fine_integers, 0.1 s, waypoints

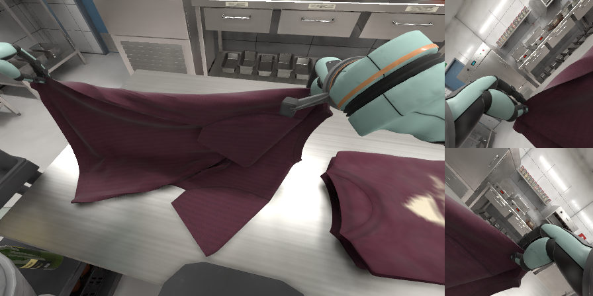R 503 -83 232, 37 0 -93, 93 0 37, 0, tips 13 37 102, 17 49 105, 5 48 105. L 464 519 241, 37 0 -93, -93 0 -37, 0, tips 14 -36 103, 18 -48 106, 1 -45 105. Base. Head 12 42. Camera 178 19 468, 57 15 -81, 20 -98 -4
50255,-8339,23223,20113,20137,3918,0,1323,3717,10209,1688,4851,10483,508,4819,10460,46420,51896,24145,-20128,20063,-3873,0,1382,-3556,10348,1795,-4788,10575,116,-4471,10450,0,0,0,2092,7347

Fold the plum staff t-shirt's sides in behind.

50305,-8360,23220,20035,20043,3975,0,1734,6344,8638,1663,2677,9359,443,3732,9903,46455,51905,24141,-20131,20068,-3852,83,1771,-6643,8521,1586,-2308,9266,388,-3453,9891,67,0,0,2168,7355
